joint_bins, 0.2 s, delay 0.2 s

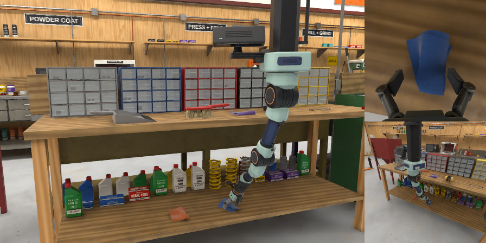R joints 75 18 35 18 -26 -32, 153 -445 303, 25 -40 -88, -85 -53 0, 96. Torso joints 6. Base. Camera 410 1294 1132, 3 -99 -15, -100 -3 -1

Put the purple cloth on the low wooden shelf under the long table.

127 104 182 113 96 149 255 128 128 128 128
